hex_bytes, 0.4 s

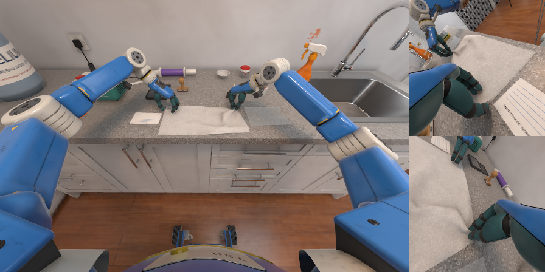R 144 392 521, -1 100 0, -74 -1 68, 0, tips 15 42 125, 22 53 126, 5 52 126. L -172 399 515, -6 100 1, -99 -6 13, 32, tips 15 -23 124, 21 -70 126, 5 -70 125. Base. Head 0 49. Camera 1326, 0 75 66, 100 0 0

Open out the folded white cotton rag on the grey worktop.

800800800800800800FFF8008008008008008008008008007FC7C281382C80B7E4D498027C4800800863801800855801800800800800800
